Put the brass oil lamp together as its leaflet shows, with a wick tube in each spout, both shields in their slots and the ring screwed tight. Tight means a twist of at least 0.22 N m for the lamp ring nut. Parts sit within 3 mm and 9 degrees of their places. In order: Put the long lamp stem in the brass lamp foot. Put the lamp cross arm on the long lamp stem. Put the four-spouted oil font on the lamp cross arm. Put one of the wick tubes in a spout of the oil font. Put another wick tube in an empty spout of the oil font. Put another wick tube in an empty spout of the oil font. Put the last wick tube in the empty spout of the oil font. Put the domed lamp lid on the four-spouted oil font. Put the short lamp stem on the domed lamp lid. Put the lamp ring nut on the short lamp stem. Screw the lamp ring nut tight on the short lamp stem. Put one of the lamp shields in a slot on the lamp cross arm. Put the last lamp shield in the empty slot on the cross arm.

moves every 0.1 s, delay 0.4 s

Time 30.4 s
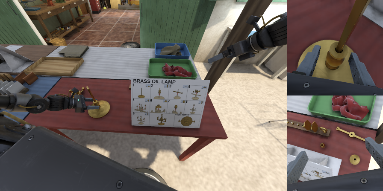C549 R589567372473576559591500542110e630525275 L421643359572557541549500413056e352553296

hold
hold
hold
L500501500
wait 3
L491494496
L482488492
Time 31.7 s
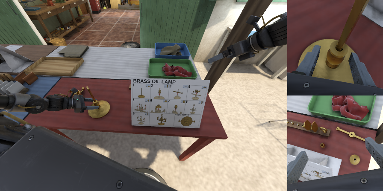C549 R589567372473576558591500542110e630525275 L419642358571557540549500413056e352552295

L488488492
hold
L499500499
hold
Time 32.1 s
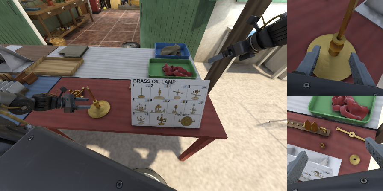C549 R589567372473576559591500542110e630525275 L410635353571557541549500413056e351542292

hold
hold
L501499500
R500495499e500493499 L501495500e500495499
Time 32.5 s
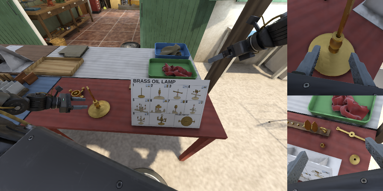C549 R589567372473576559591500542110e630525275 L408633352571557541549500413056e351537291

R500487500e500485499 L500487500e500487499
R500477500e499477500 L499478500e500478499
R500472499e499474500 L500472499e500472498
R500473499e499475500 L500472499e500473499
R500475499e499476500 L500474500e500474499
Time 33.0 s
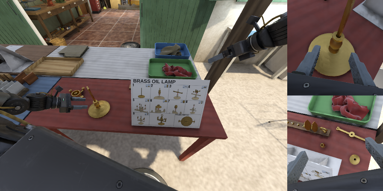C549 R589567372473576559591500542110e629524275 L408633352572557541549500413056e351537291

R501478500e500479501 L500478500e500478500
R500479500e500478501 L500480501e500479501
R500484500e501481501 L500484500e500483502
R500491500e501488500 L500491500
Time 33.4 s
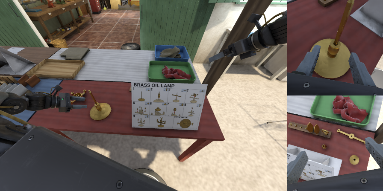C549 R589566372473576559591500542110e629523275 L408631352572557541549500413056e351536290

hold
hold
hold
hold
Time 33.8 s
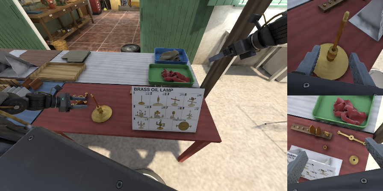C549 R589566372473576559591500542110e629524275 L408632352571557541549500413056e351537290

hold
B500500502
B501500510
B502500522
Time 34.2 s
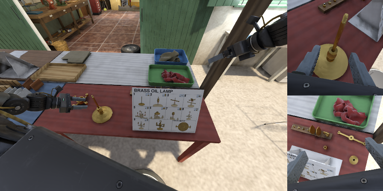C549 R589567372473576558591500542110e629524274 L408633352571557541549500413056e351537291

R498500501 L499500500 B504500534
B505500544
B506500554
L498500499 B507500563
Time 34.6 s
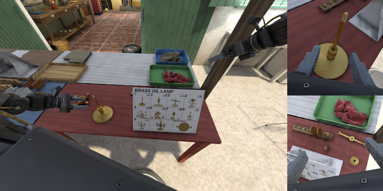C549 R589567372473576559591500542110e629524275 L408633352571557541549500413056e351537291

R499500500 B507500570
B508501576
B509501580
R498499500 B509501583
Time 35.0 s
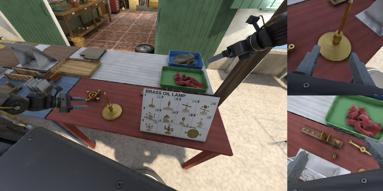C549 R588567372473576559591500542110e630524271 L408633352571557540549500413056e353537293

B509501583
B509501582
B509501579
B508501576
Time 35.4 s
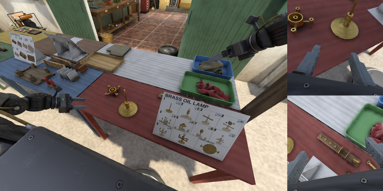C549 R588567372473576559591500542110e630524270 L407633352571557541549500413056e353537295

B507501570
R501500499 B507501564
B506500555
R502500499 L501500500 B505500545
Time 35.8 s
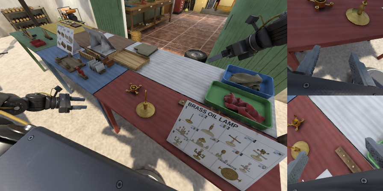C549 R588567372473577558591500542110e629524275 L407633352572557540549500413056e351537290

B503500534
B502500524
R502499498 L502499500 B501500512
R502499498
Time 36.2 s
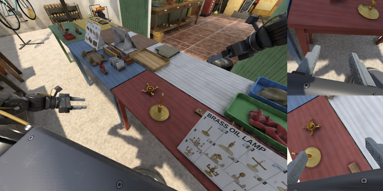C549 R588567372473577558591500542110e630524272 L408633352572557541549500413056e352537292

hold
hold
hold
hold
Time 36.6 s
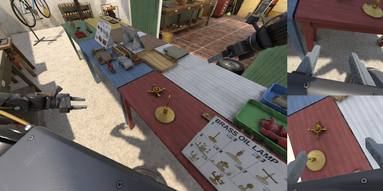C549 R589567372473577558591500542110e630524275 L408633352572557541549500413056e351537291

R508507490500501500496
R517516479500501500493
R527524470500502500500
R531528467500502500491
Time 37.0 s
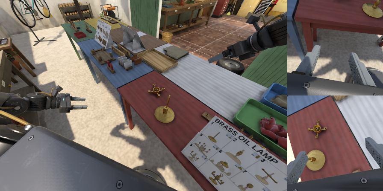C549 R589567372473576559591500542110e629524275 L408633352571557541549500413056e351537291

R535531464500503500500
R537534461500504500497
R538535460500504500500
R538535459500504500496
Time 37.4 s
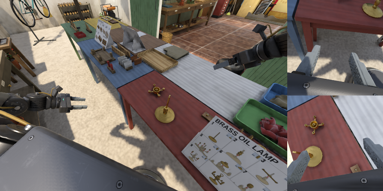C549 R594572365474576559591500540103e636528268 L408633352572557540549500413056e352537290

R538537458499505501500
R538538459500505501496
R538538460500505500500e513518452
R539535461500505500497
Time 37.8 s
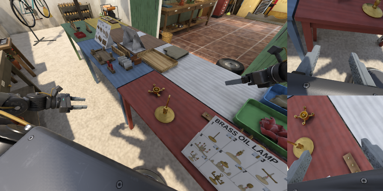C549 R610586349477576561594500535092e647537253 L408633352572557540549500413056e351537291

R538533461500506500500
R539535459499506500496
R538536459500506500500
R539537459500506500496
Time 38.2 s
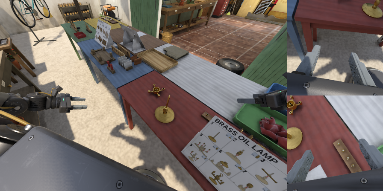C549 R624601334481576562596500529085e654546234 L408633352572557541549500413056e351537291

R539537459500506500500
R539536460500506500497
R540535460500506500500
R541534459500506500496
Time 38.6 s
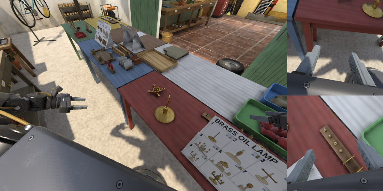C549 R638613320486576563597500522081e657552216 L408633352572557541549500413056e351538291

R540534460500505500500
R539536460500505500496
R539536460500505500500
R541535460500505500500
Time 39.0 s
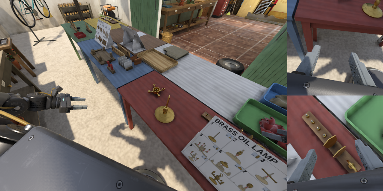C549 R655628303491576564599500513070e655555201 L408633352572557541549500413056e351537291

R539535460500505500500
R538535460500505500500
R537535460500504499500
R535535461500504499500
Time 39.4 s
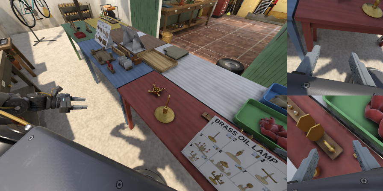C549 R668640290495577564600501508066e654557193 L408633352572557541549500413056e351537291

R532533463
R528528468500502500500
R518518479
R507508491
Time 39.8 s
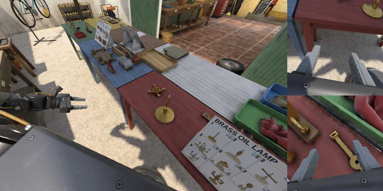C549 R685656272499576564600500501066e653559191 L408633352572557541549500413056e351537291

hold
hold
hold
hold
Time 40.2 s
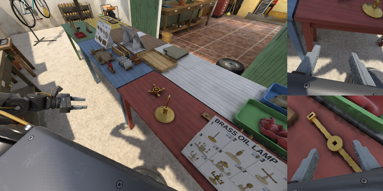C549 R694665262500576564600501499066e653564194 L408633352571557541549500413056e351537291

hold
R501500501500501500500
hold
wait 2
R498509507
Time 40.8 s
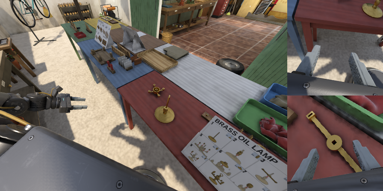C549 R695665262500577564600500499066e653565194 L408633352572557541549500413056e351537291

R496517513
R496520515
R500516511
R501513509
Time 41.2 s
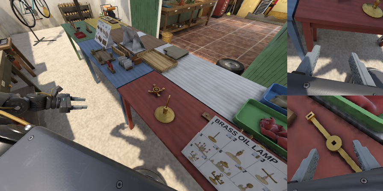C549 R695665262501577564600500498066e654565195 L408633352572557541549500413056e351537291

R500510507
R500506504
hold
hold
